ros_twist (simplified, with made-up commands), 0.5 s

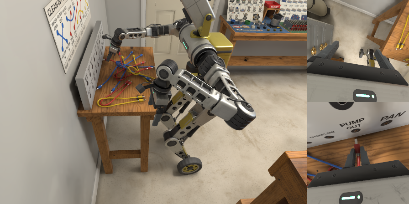R 549 -328 848, 47 -3 -88, -7 -100 -1, 16. L 337 380 1011, 20 0 -98, 0 -100 0, 110. Base. Camera 442 920 1590, -14 -71 -69, -99 15 4

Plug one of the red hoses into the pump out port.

right_twist: {linear: {x: 0.015, y: -0.003, z: 0.002}, angular: {x: -0.01, y: 0.00, z: 0.00}}
right_gripper: {position: 0.000}
left_twist: {linear: {x: 0.000, y: 0.000, z: 0.000}, angular: {x: 0.00, y: 0.00, z: 0.00}}
left_gripper: {position: 0.110}
cmd_vel: {linear: {x: 0.000, y: 0.000}, angular: {z: 0.000}}
